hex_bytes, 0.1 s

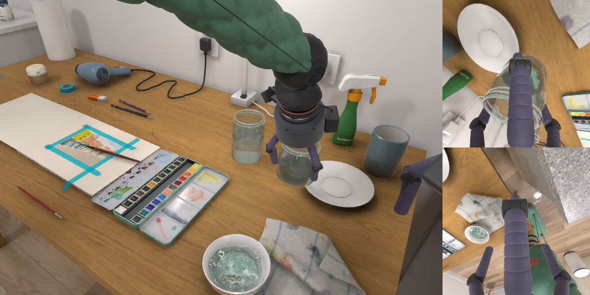R 245 256 204, 0 100 0, 83 0 -55, 102. L 157 384 494, 20 94 29, -55 35 -76, 83. Camera 474, 0 58 81, 100 0 0

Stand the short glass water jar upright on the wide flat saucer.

80080080080080080000088F75183F7F783087465E
